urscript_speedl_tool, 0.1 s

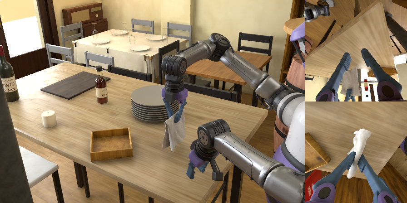R 67 573 1021, 1 100 -1, 85 -1 -53, 2. L 122 641 797, -15 91 40, -82 11 -56, 30. Camera 711, -1 44 90, 100 3 0

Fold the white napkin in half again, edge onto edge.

speedl(in_tool([-0.006, -0.001, -0.016, 0.00, 0.00, 0.00]), a=5) # right
rq_move(255) # right
speedl(in_tool([0.000, 0.000, 0.000, 0.00, 0.00, 0.00]), a=5) # left
rq_move(179) # left
